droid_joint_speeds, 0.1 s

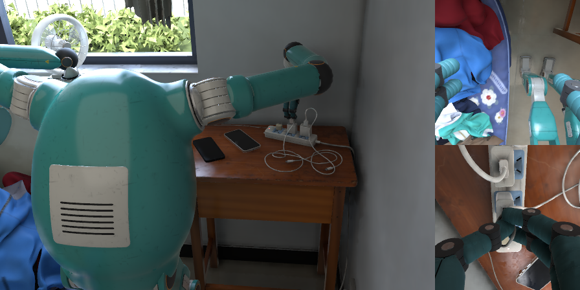R joints 79 77 -58 75 90 -85 -145, 554 -444 846, 0 0 -100, -95 32 0, 0, tips 0 -2 141, 12 3 143, -12 8 145. L joints 96 93 -76 134 -85 78 -26, 369 276 892, 0 0 -100, 1 -100 0, 95, tips 0 57 146, 12 -56 146, -12 -56 146. Torso joints 421. Base. Camera -945 -409 1585, 86 14 -50, 13 -99 -5

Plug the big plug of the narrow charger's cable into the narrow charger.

[-0.03, -0.02, 0.00, -0.02, -0.01, 0.04, -0.01, 1.00, 0.000, 0.000, 0.000, 0.000, 0.000, 0.000, 0.000, 0.000, 0.000, 0.00, 0.00, 0.00, 0.00, 0.00, 0.00, 0.00, 0.24, 0.000, 0.000, 0.000, 0.000, 0.000, 0.000, 0.000, 0.000, 0.000, 0.000, 0.000, 0.000, 0.00]
